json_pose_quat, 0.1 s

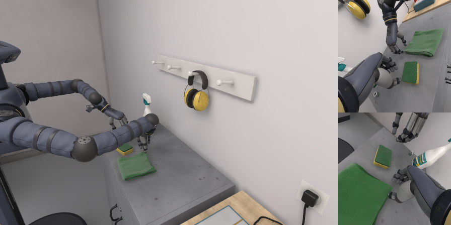R 610 -261 53, 0 -6 -100, 5 100 -6, 32, tips 15 22 124, 21 69 125, 4 70 125, -13 70 122, -28 71 109. L 530 -111 115, 10 -10 -99, -73 66 -14, 24, tips 15 -27 125, 21 -66 125, 4 -67 126, -12 -66 122, -28 -68 109. Camera 278 -1098 645, 47 79 -39, 86 -51 0
{"right": {"position": [0.610, -0.261, 0.053], "rotation": [0.000, -0.027, -0.999, 0.028], "gripper": 0.032, "thumb": [0.015, 0.022, 0.124], "index": [0.021, 0.069, 0.125], "middle": [0.004, 0.070, 0.125], "ring": [-0.013, 0.070, 0.122], "little": [-0.028, 0.071, 0.109]}, "left": {"position": [0.530, -0.111, 0.115], "rotation": [0.028, -0.404, 0.912, -0.066], "gripper": 0.024, "thumb": [0.015, -0.027, 0.125], "index": [0.021, -0.066, 0.125], "middle": [0.004, -0.067, 0.126], "ring": [-0.012, -0.066, 0.122], "little": [-0.028, -0.068, 0.109]}}

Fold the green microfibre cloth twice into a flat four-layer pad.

{"right": {"position": [0.608, -0.279, 0.086], "rotation": [-0.003, -0.071, -0.997, 0.021], "gripper": 0.031, "thumb": [0.016, 0.023, 0.124], "index": [0.021, 0.070, 0.126], "ring": [-0.012, 0.070, 0.122], "little": [-0.028, 0.072, 0.109]}, "left": {"thumb": [0.015, -0.028, 0.125], "index": [0.021, -0.066, 0.126], "ring": [-0.012, -0.066, 0.121]}}
